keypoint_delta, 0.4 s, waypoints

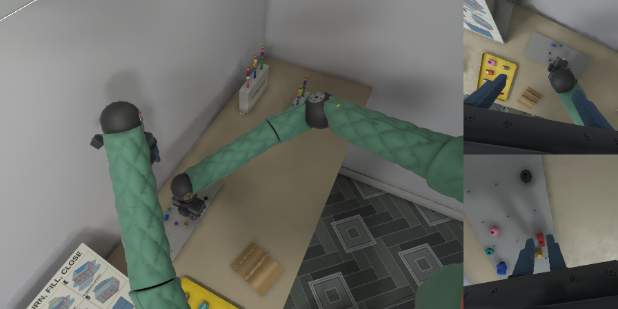R -174 1085 534, 0 100 0, 89 0 -46, 21. L -247 702 464, 0 100 0, 33 0 94, 110. Base. Camera 1123, -2 80 60, 100 2 0

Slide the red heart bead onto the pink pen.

R500512499 L500500500500500500500500500 B500500500
